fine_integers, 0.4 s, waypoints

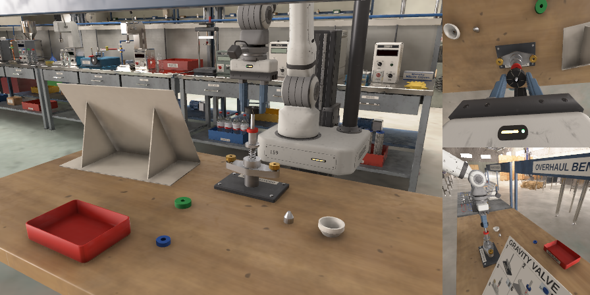R 456 14 227, 0 0 -100, 2 -100 0, 41. Base. Camera 1275 421 420, -81 -50 -31, -52 85 -1
45648,1450,22726,31413,263,-6,4136,0,0,0

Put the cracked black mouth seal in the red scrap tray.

45677,1456,23805,31411,260,1,3845,19,2,-2
